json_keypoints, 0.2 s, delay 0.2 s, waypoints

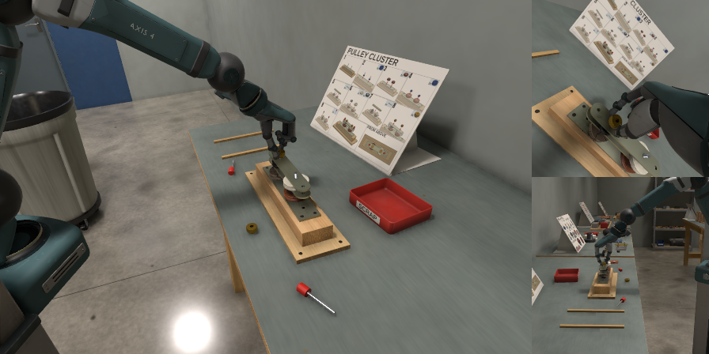R 411 -457 132, 0 0 -100, 59 -81 0, 3, tips 2 33 124, 29 58 125, 6 44 70. Base. Camera -323 -593 505, 84 20 -51, 19 -98 -7
{"arm": {"points": [410.3, -456.6, 252.5, 404.0, -447.5, 132.4, 417.5, -466.3, 132.5], "thumb": [1.6, 33.1, 124.4], "index": [29.0, 58.1, 125.3], "middle": [6.4, 44.4, 70.4]}, "base": [0.0, 0.0, 0.000]}

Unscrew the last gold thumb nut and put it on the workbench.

{"arm": {"points": [411.0, -456.6, 251.7, 400.8, -442.4, 131.7, 422.0, -471.7, 131.8], "thumb": [10.6, 24.2, 124.0], "index": [20.4, 68.3, 125.2], "middle": [6.4, 44.4, 70.1]}, "base": [0.2, 0.0, 0.001]}
